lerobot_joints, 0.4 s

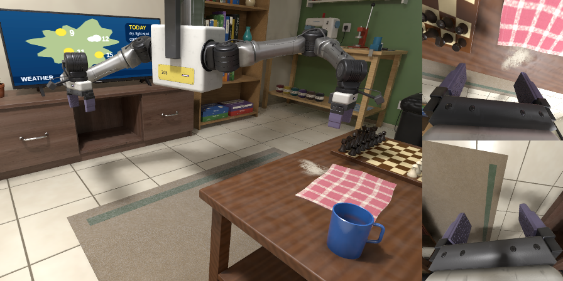R joints 53 41 -50 121 73 -115 67, 438 -200 129, 0 0 -100, 0 -100 0, 94. L joints 73 136 -90 105 99 -76 48, 56 709 159, 0 0 -100, 99 -17 0, 94. Torso joints 66. Camera 1085 820 437, -79 -49 -37, -54 84 4
{"right_j1.pos": 53.5, "right_j2.pos": 41.0, "right_j3.pos": -49.6, "right_j4.pos": 121.1, "right_j5.pos": 72.7, "right_j6.pos": -115.1, "right_j7.pos": 66.5, "right_grip.pos": 100, "left_j1.pos": 73.1, "left_j2.pos": 136.2, "left_j3.pos": -89.6, "left_j4.pos": 105.3, "left_j5.pos": 99.2, "left_j6.pos": -75.8, "left_j7.pos": 48.3, "left_grip.pos": 100, "t1.pos": 65.9}

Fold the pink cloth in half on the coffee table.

{"right_j1.pos": 53.5, "right_j2.pos": 41.0, "right_j3.pos": -49.6, "right_j4.pos": 121.1, "right_j5.pos": 72.7, "right_j6.pos": -115.1, "right_j7.pos": 66.5, "right_grip.pos": 100, "left_j1.pos": 73.5, "left_j2.pos": 134.6, "left_j3.pos": -90.9, "left_j4.pos": 103.2, "left_j5.pos": 98.9, "left_j6.pos": -75.0, "left_j7.pos": 47.6, "left_grip.pos": 94, "t1.pos": 65.8}
